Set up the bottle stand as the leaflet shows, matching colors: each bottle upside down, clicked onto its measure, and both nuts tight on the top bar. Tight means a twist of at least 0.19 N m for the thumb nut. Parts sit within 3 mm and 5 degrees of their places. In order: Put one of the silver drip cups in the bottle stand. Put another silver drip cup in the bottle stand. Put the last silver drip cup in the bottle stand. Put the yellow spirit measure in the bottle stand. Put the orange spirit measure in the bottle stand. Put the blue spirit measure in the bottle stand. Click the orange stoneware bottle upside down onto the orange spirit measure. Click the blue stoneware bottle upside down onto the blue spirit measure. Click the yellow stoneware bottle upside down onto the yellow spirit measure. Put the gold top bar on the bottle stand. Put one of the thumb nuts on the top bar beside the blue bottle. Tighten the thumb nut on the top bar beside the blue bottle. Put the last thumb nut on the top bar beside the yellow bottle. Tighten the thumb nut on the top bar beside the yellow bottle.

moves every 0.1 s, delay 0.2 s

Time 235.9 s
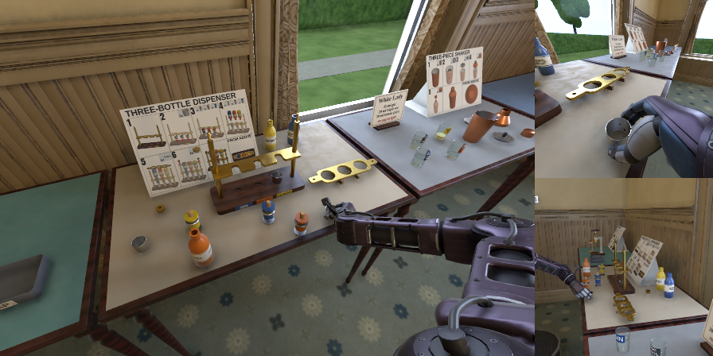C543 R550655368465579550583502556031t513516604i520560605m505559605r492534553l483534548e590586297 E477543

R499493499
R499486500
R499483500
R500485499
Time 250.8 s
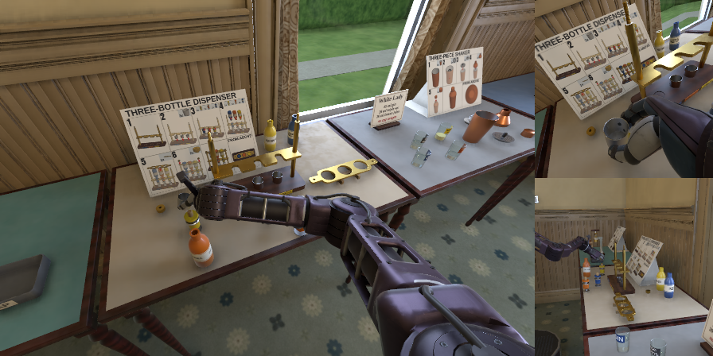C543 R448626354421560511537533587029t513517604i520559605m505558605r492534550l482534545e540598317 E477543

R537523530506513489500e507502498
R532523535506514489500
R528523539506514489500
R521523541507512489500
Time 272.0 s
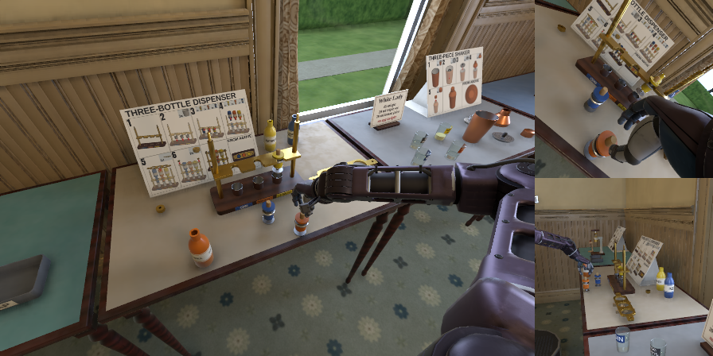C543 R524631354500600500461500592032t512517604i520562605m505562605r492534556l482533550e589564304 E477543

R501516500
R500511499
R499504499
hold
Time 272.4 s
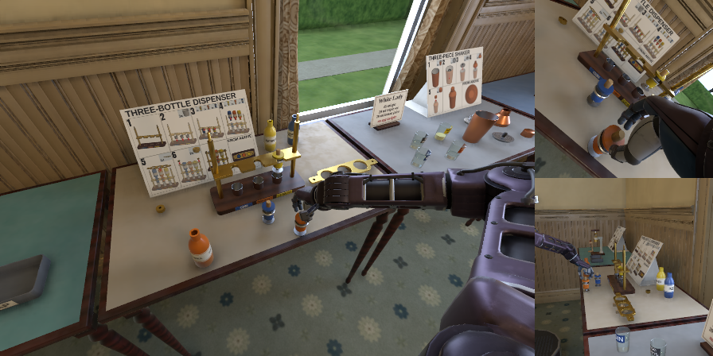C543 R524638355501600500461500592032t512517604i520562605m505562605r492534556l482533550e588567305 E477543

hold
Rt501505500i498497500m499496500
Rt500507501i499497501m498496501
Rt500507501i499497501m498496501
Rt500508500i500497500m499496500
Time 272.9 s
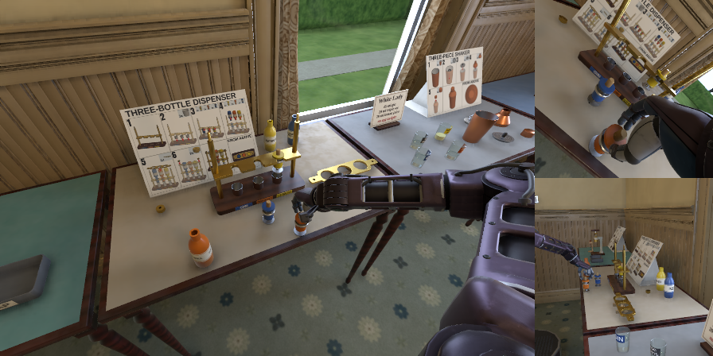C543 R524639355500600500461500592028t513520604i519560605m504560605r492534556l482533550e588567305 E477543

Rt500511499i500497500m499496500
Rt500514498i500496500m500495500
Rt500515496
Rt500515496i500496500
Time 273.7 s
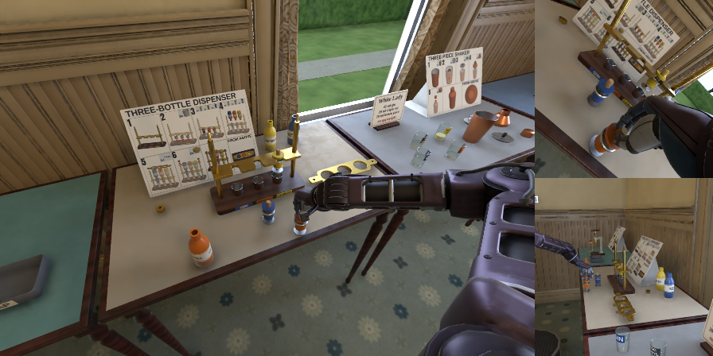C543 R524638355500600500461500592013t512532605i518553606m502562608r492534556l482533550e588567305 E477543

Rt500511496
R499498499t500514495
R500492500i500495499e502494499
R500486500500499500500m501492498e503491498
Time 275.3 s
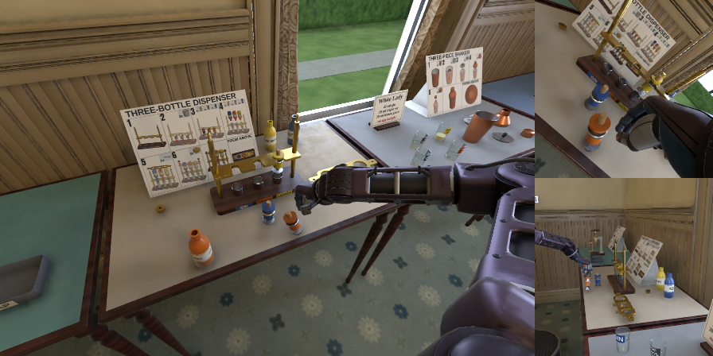C543 R524633355500600500460500592000t511538603i518548605m503554606r492534556l482533550e589564304 E477543

hold
hold
hold
hold
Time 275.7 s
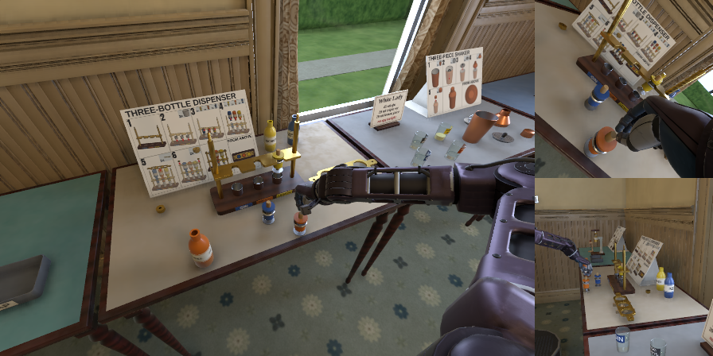C543 R524633355500600500460500592001t511537603i518547605m503554606r492534556l482533550e589564304 E477543

hold
hold
hold
hold
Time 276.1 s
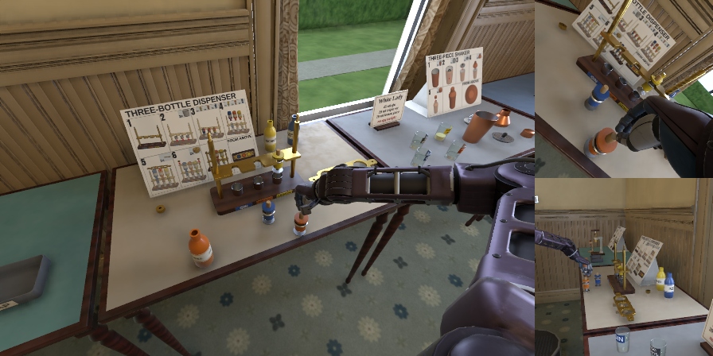C543 R524633355500600500460500592001t511537603i518547605m503554606r492534556l482533550e589564304 E477543

hold
Rt502484501i502510500m502503499
Rt502480501i502514500m503507499
hold
R500501499
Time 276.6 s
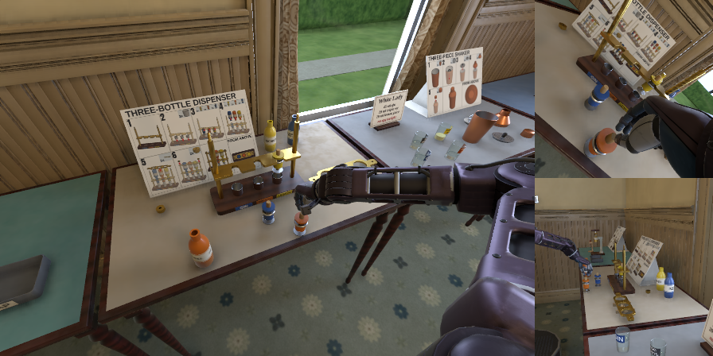C543 R524633355500600500460500592011t512530604i519552605m504555606r492534556l482533550e589564304 E477543

R499506499
R498511499500501500500
R498513499
R499512499
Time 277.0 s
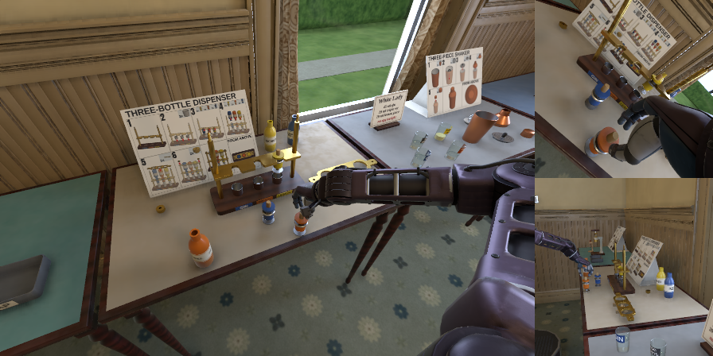C543 R524634354500600500460500592031t513518604i520561605m506561605r492534556l482533550e589564304 E477543

R499507499
hold
hold
hold
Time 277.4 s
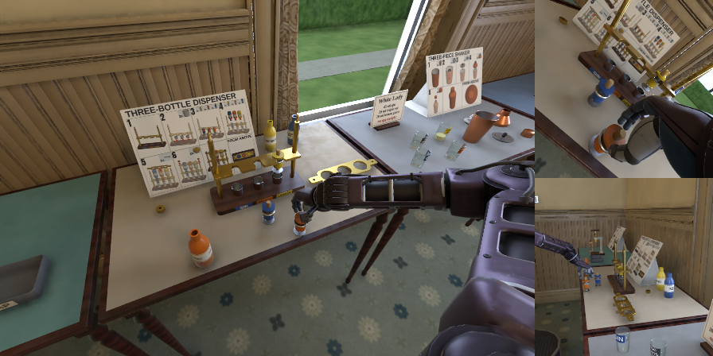C543 R524638354500600500461500592031t513517604i520561605m506561605r492534556l482533550e588566305 E477543

Rt500507501i498497501m498496501
Ri499497501
Rt500508500i499497500m498495500
Rt501510499i500496500m499494499
Rt501510499i500496500m500494499
Rt501510499m500494499
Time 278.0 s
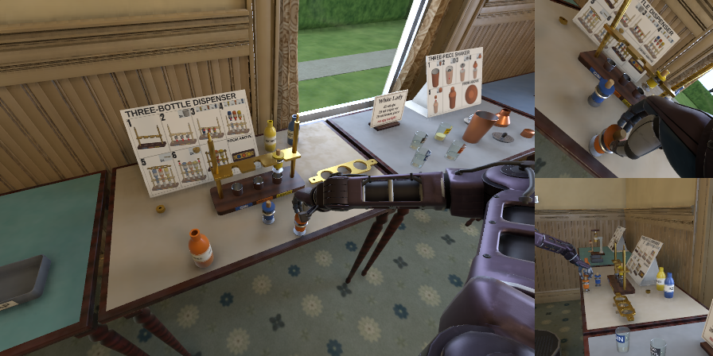C543 R524638354500600500461500592021t513524605i519559606m504557606r492534556l482533550e588566305 E477543

Ri500496500m500494499
Rt501508498i499495500m500494498
Rt500510497m500493497
Ri499494499
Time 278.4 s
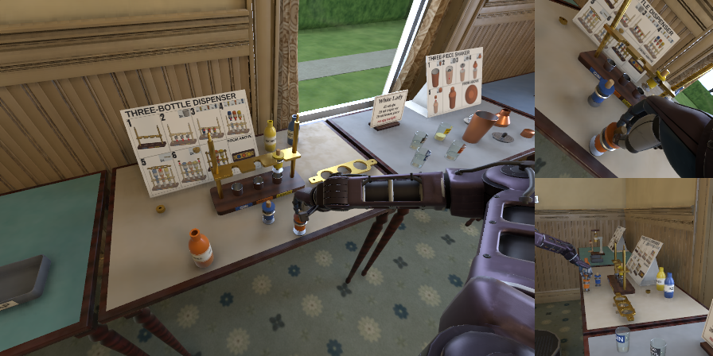C543 R524638354500600500461500592008t514533605i519555606m503551605r492534556l482533550e588566305 E477543

Rt499511496
Rt498511496
Rm501496498
R500497499
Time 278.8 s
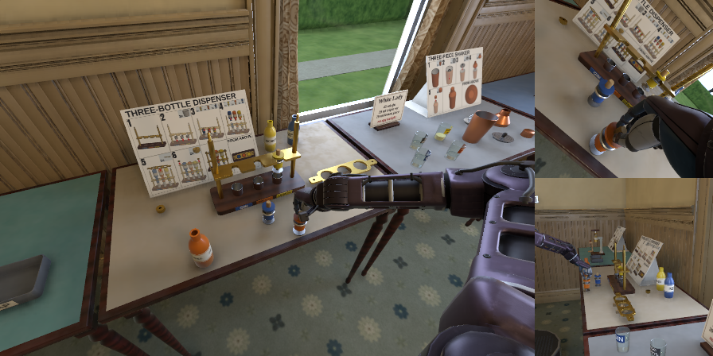C543 R524638354500600500461500592005t514534605i518555607m502548605r492534556l482533550e588566305 E477543

R500490499
R499485500
R499484499
R499487499
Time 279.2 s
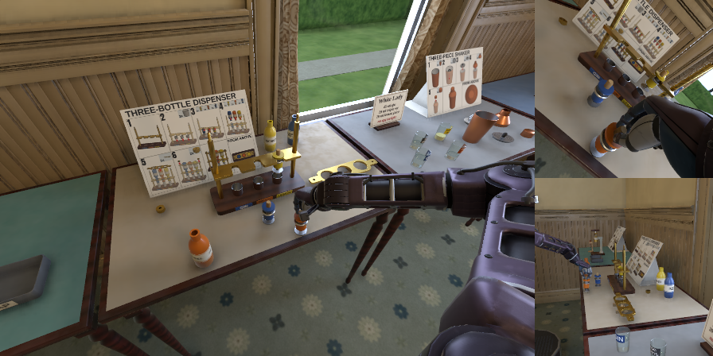C543 R524637354500600500461500592005t514534605i518555607m503549605r492534556l482533550e588566305 E477543

hold
hold
hold
hold
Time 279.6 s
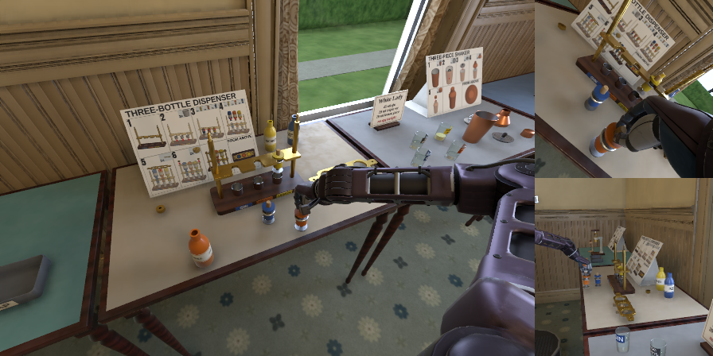C543 R524632354500600500461500592005t514534605i518555607m503549605r492534556l482533550e589564304 E477543

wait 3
R495492512
R489484525501500501500
R481478536501500502500
R476476540502500502500e475491522
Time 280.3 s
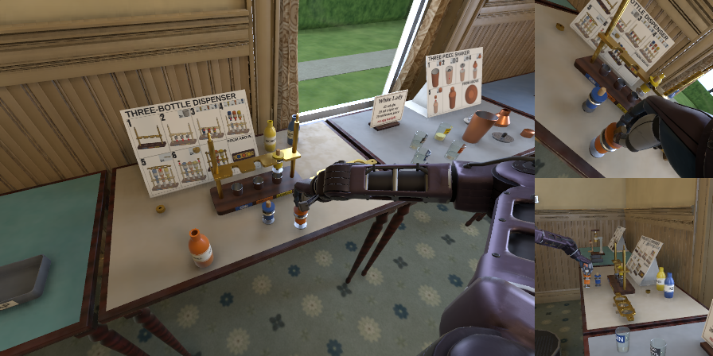C543 R523630357500600500461500592005t514534605i518555607m503549605r492534556l482533550e588564305 E477543

R469476539502500502500e470490524
R464478536503500502500e466492524
R458482530503500503500e463496523
R457487526503500503500e461497521
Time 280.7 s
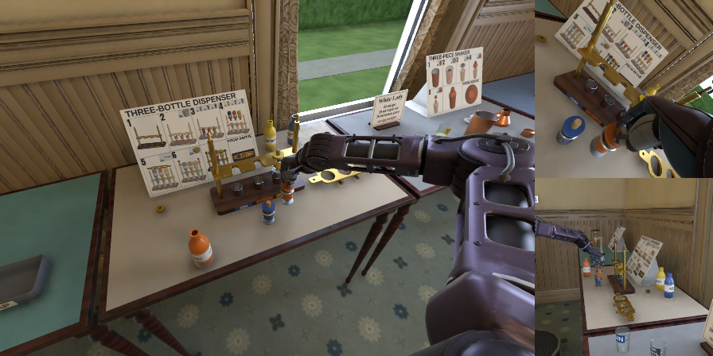C543 R513621373497600502461497592005t513534604i518555607m503549605r492534556l482533550e579561313 E477543

R467498522
R480506519
R491507511
hold
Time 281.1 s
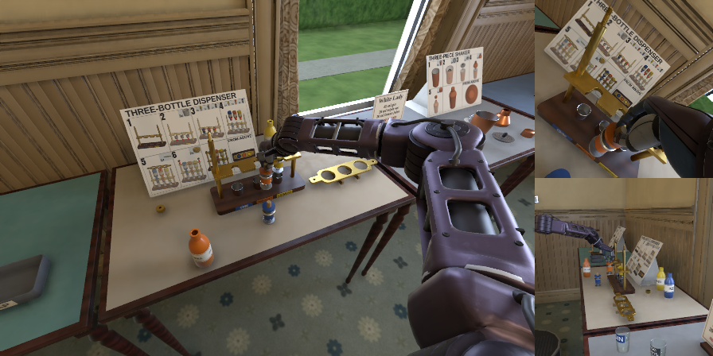C543 R498618383494600504461494592005t513534604i518555607m503549605r492534556l482533550e564559321 E477543

R500500499
hold
hold
hold
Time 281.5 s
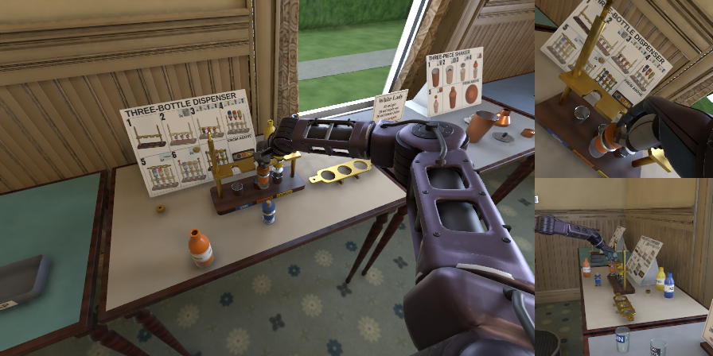C543 R497620386494600504461494592005t513534604i518555607m503549605r492534556l482533550e560561323 E477543

hold
R499498500501500501500
R498498502502500501500
R496499505
R495499508
R495499509
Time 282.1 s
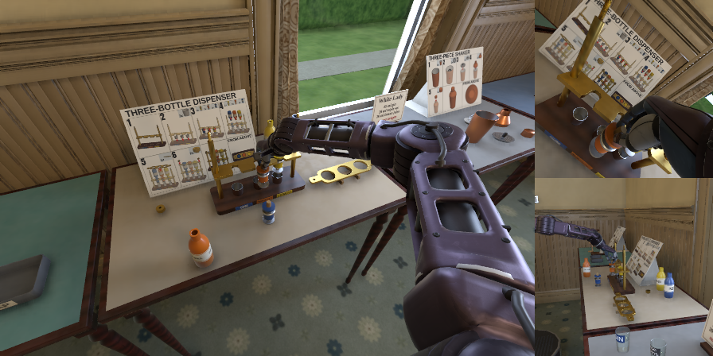C543 R496620387493600506461492592005t513534604i518555607m503549605r492534556l482533550e560561323 E477543

R495499508
hold
R498498501
hold
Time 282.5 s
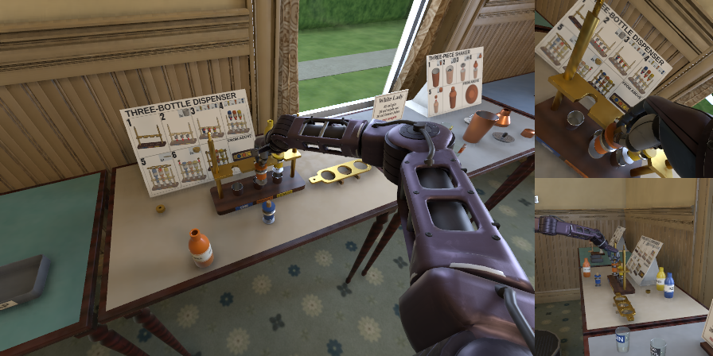C543 R495620390493600506461492592005t513534604i518555607m503549605r492534556l482533550e557562324 E477543

hold
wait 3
R497499505
R495499511
R493499514
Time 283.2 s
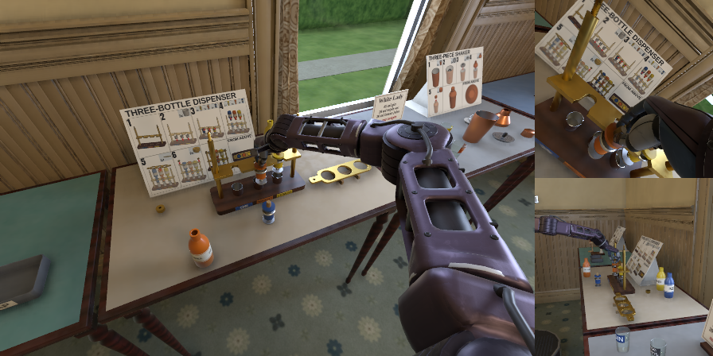C543 R495620391493600506461492592005t513534604i518555607m503549605r492534556l482533550e556562324 E477543

R494499512
R495498509
R496498507
hold
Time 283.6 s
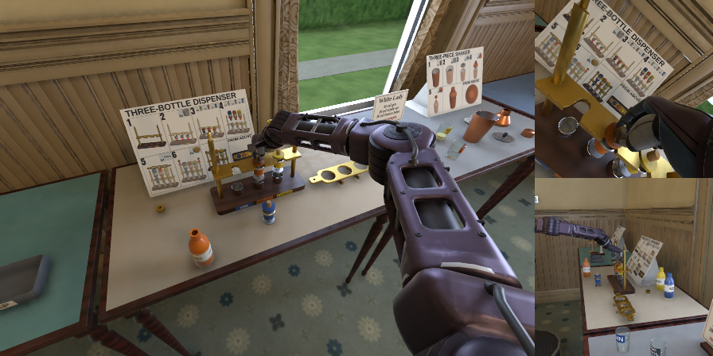C543 R492620395493600506461492592005t513534604i518555607m503549605r492534556l482533550e551563325 E477543

hold
R499499499
R500499498
hold
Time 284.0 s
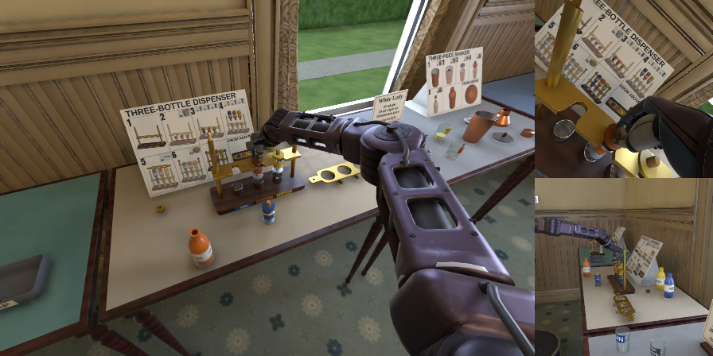C543 R492620398493600506461492592006t513532605i518553607m503548604r492534556l482533550e548564326 E477543

hold
Rt499503499i500496499m500497499
Rt500501500i500499500m500499500
Rt500499500i500501500m500501500
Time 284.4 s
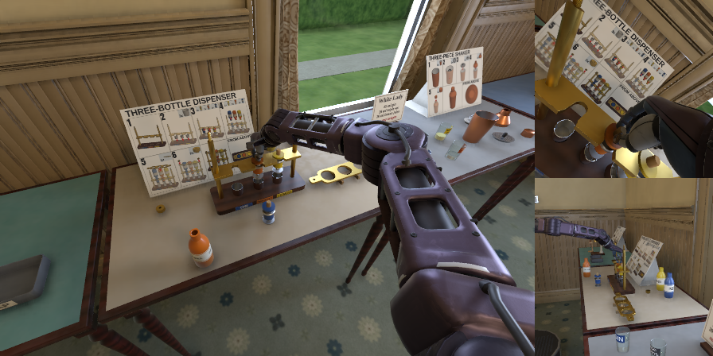C543 R492620397493600506461492592005t513533605i518554607m503548605r492534556l482533550e549563326 E477543

R500497498t500498500i499503500m500503500
R501484495t500496500i499505500m500505500
R503474490500499500500t500484499i500511499m500515500
R506483474499497500500t500487499i501507498m502512500
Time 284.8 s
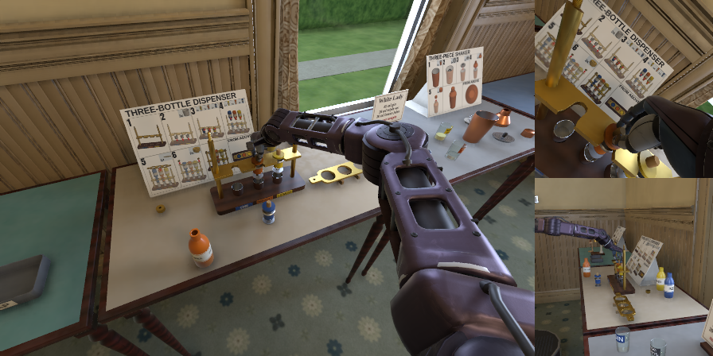C543 R492619397493600506461492592010t513530605i518556607m503550605r492534556l482533550e549563326 E477543

R509503457498495499500i502502499m502506500
R510517448498492497500
R510523445497490495500i501498500m501499500e530499489
R511526449496490495500e525500489
